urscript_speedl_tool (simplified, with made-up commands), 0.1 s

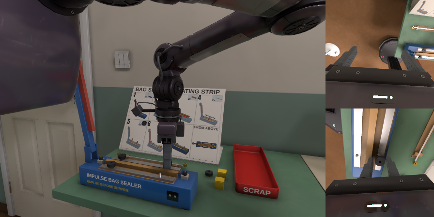R 14 255 548, 0 100 0, 8 0 100, 32. L -387 -5 803, 0 100 0, 94 0 -34, 110. Base. Camera 341, 0 18 98, 100 0 0

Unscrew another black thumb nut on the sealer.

right: speedl(in_tool([0.003, -0.003, -0.003, -0.01, 0.00, 2.02]), a=5)
right: rq_move(182)
left: speedl(in_tool([0.000, 0.000, 0.000, 0.00, 0.00, 0.00]), a=5)
left: rq_move(0)
set_base([0.000, 0.000, 0.00])
